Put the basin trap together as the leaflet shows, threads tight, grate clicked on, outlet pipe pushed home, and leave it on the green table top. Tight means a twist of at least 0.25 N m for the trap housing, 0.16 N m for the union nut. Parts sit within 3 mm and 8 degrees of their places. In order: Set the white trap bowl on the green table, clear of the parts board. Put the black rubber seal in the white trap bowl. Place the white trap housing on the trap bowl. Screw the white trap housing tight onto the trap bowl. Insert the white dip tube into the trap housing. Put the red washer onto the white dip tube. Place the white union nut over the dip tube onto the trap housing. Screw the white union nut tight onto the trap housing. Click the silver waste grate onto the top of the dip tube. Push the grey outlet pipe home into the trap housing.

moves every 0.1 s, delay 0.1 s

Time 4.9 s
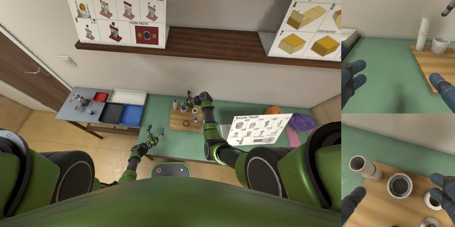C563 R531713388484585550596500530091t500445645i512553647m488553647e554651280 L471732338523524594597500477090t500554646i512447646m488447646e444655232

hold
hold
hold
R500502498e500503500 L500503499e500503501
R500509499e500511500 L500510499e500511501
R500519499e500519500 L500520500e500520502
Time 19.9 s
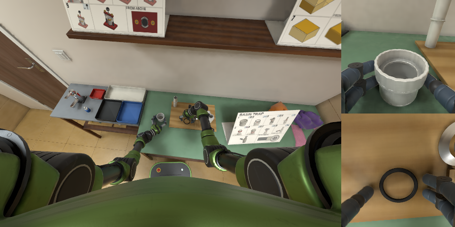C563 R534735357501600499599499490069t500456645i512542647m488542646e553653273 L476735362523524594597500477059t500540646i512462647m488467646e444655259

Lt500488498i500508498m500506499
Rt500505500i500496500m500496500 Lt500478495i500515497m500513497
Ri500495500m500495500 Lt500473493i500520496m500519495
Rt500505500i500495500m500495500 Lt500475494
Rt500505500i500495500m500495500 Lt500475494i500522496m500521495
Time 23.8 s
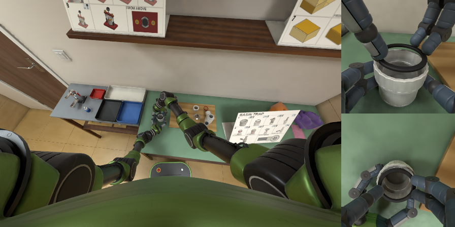C563 R477723363502600501595497530038t500471645i512526646m488526646e531641294 L477735362523524594597500477053t500536644i512464646m488468647e444655258

hold
hold
R500500499502500499500
R501501499503500499500
R501502498503500499500
R501503498
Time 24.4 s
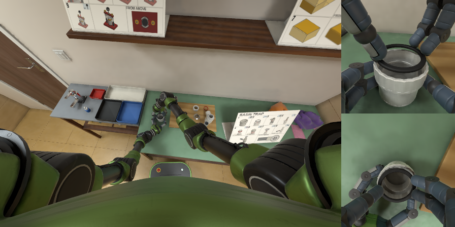C563 R477723364503600502595497530038t500471645i512526646m488526646e531642293 L477735362523524594597500477053t500536644i512464646m488468647e444655258

R501504499
R500504499501500500500
hold
R500501499
hold
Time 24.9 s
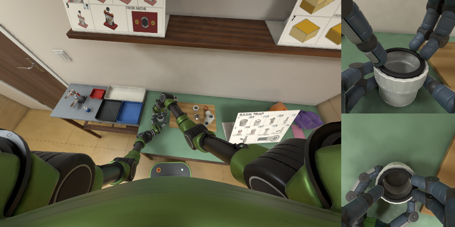C563 R477724363503600504595496529038t500471645i512526646m488526646e531642293 L477735362523524594597500477053t500536644i512464646m488468647e444655258

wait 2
Rt500509498i500494498m500494498
Rt500498500i500505500m500505500 Lm500521494
Rt500490501i500512500m500512500
Rt500488501i500513500m500513500
Rt500488501i500509500m500509500
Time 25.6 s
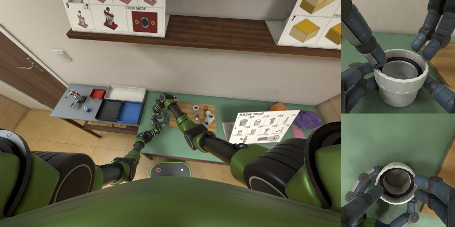C563 R477724363503600504595496530054t500464645i512535647m488535647e531642293 L477735362523524594597500477053t500536644i512464646m488468646e444655258

Rt500495500
Rt500499500
R501497499
R505488499500502500500
R513478498501506499500
R533474497503517498500
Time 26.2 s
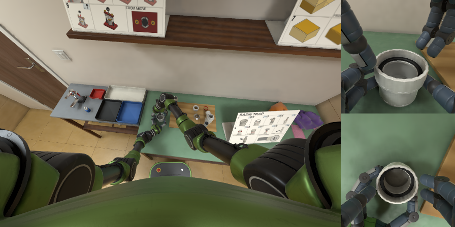C563 R478723363503600504596496529062t500459645i512539646m488539646e532643292 L477735362523524594597500477053t500536644i512464646m488468646e444655258

R555476495505528497500
R573480494506537497500
R581483494507541497500
R583484494507542497500
R583485494507543496500
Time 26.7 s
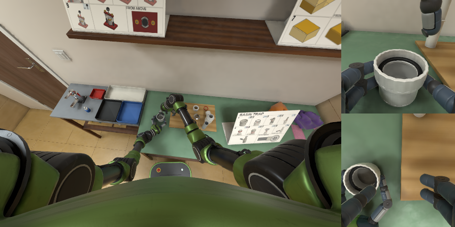C563 R500715362509599508599492489062t500459645i512539646m488539646e545652273 L476735362523524594597500476053t500536644i512464646m488468646e444655259

R583486494507543496500
R584486494508544496500
R584486495508544495500
R584486495508543495500
R584486495507543495500
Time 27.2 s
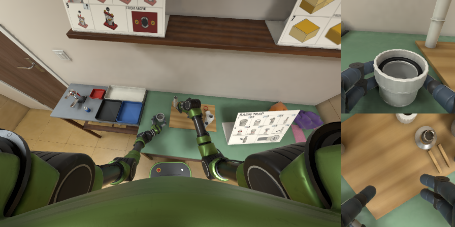C563 R533709361519598509576492436062t500459645i512539646m488539646e552656258 L476735362523524594597500476053t500536644i512464646m488468646e444655259

R584486495507543495500
R584486495507543495500
R582486495507542495500
R572487496507537496500
R557490496506530496500
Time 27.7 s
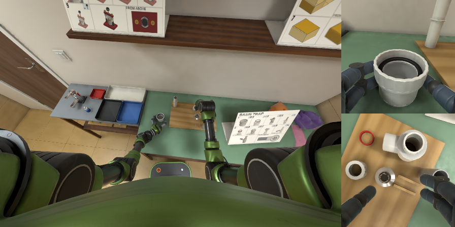C563 R565704359528596505529496404062t500459645i512539646m488539646e554656253 L476735362523524594597500476053t500536644i512464646m488468646e444655259

R536494497504519497500
R519497498502510498500
hold
hold
R501499499
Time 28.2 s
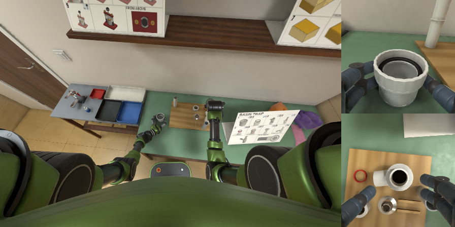C563 R577702358531595502508500400062t500459645i512539646m488539646e554656254 L476735362523524594597500477053t500536644i512464646m488468646e444655259

hold
R501501499500500502500
R505511500499500512500
R509522500498501522500
R512530500498501526500
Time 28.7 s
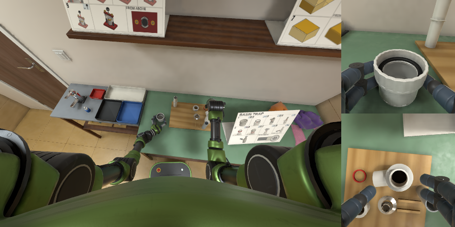C563 R578705358522598501508499400062t500459645i512539646m488539646e555656255 L476735363523524594597500477053t500536644i512464646m488468646e444655259

R510532500499501524500
R507528500500500516500
R503522499
R501514499
hold
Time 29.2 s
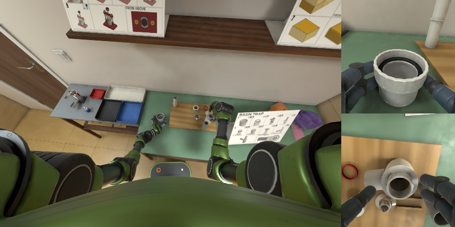C563 R580715359500600500507500400062t500459645i512539646m488539646e556656258 L476735362523524594597500477053t500536644i512464646m488468646e444655259

hold
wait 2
Rt500505500i500495500m500495500
hold
Rt500505500i500495500m500495500
Rt500505500i500495500m500495500
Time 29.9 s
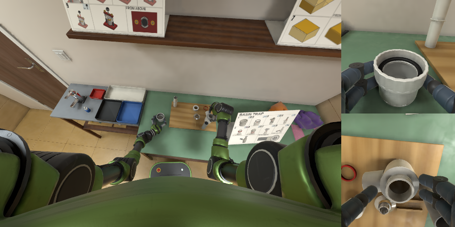C563 R580716359500600500507500400055t500463645i512535646m488535646e556656258 L476735362523524594597500477053t500536644i512464646m488468646e444655259

Rt500505500i500495500m500495500
Rt500505500i500495500m500495500
Rt500505500i500495500m500495500
Rt500505500i500495500m500495500
Rt500505500i500495500m500495500
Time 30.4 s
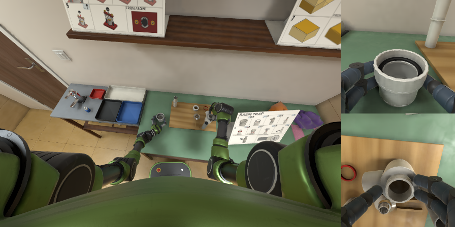C563 R580716359500600500507500400041t500471646i512529646m488529647e556656258 L476735362523524594597500477053t500536644i512464646m488468646e444655259

Rt500505500i500495500m500495500
Rt500502500i500495500m500499500
Rt500503499i500499499m500498499
Rt500508498i500495499m500494499
Rt500510497i500494498m500492498
Ri500493498
R500497499i500493498m500492498
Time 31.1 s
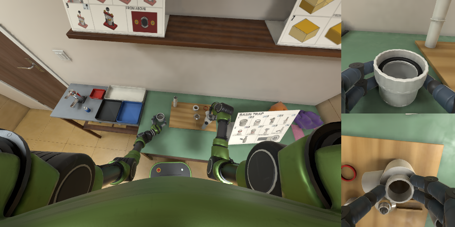C563 R580716358500600500507500400033t500475645i512525646m488526647e556656258 L476735362523524594597500477053t500536644i512464646m488468646e444655259

R497491499500498500500
R493481499500495500500
R481475500500487500500
R465474501500475500500
R450477501500464500500t500510497i500492498m500491498 Lm500522493
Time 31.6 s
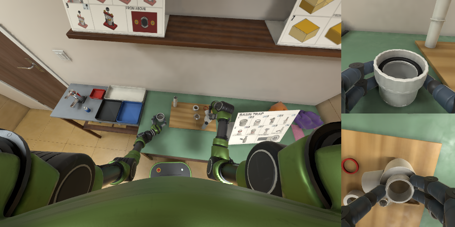C563 R575710359501600500518500402033t500475645i512525646m488526647e556656258 L476735362523524594597500477053t500536644i512464646m488468646e444655259

R441481502500457500500t500511497i500491498m500490498
R438484502500454500500t500513496i500490497m500489497
R437487502499453500500
R437490502499453501500
R437493502499453501500
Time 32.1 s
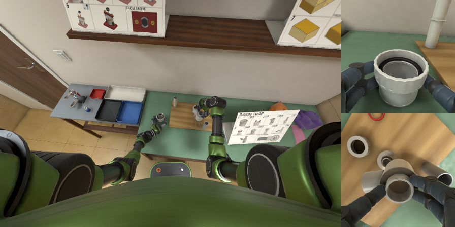C563 R552704360502600500570499429032t500475645i512524646m488525647e555655262 L476735362523524594597500477053t500537645i512464646m488468646e444655259

R437495502500453501500
R436496503500453501500
R436497502500453501500
R436497502499453501500
R437497502499453501500
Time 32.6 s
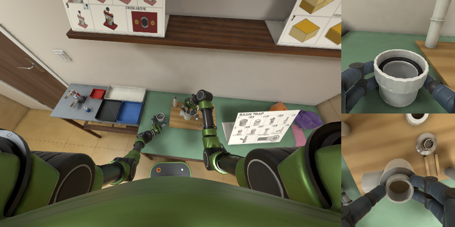C563 R528703361502600500599498484032t500475645i512524646m488525647e552653272 L476735362523524594597500477053t500537645i512464646m488468646e444655259

R437496502499453501500
R437496502499454501500
R437495502500454501500
R437495502500454501500
R437494501500454501500
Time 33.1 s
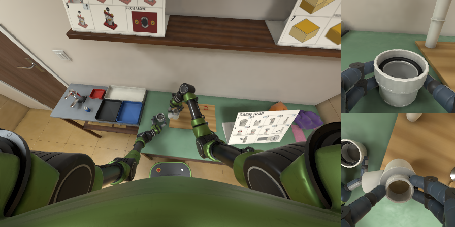C563 R503702362501600501589499546032t500475645i512524646m488525646e543647287 L476735362523524594597500477053t500537645i512464646m488468646e444655258

R437493501499454500500
R437492501499454500500
R444496501499459500500
R456505501500467500500
R471509500500478501500
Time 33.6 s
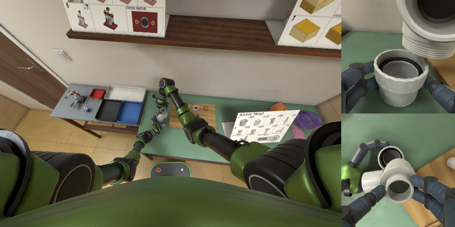C563 R481701363501600500549499587032t500475645i512524646m488525646e528635301 L477735362523524594597500477053t500537645i512464646m488468646e444655258

R485508499
hold
hold
R501499499500500500500
hold
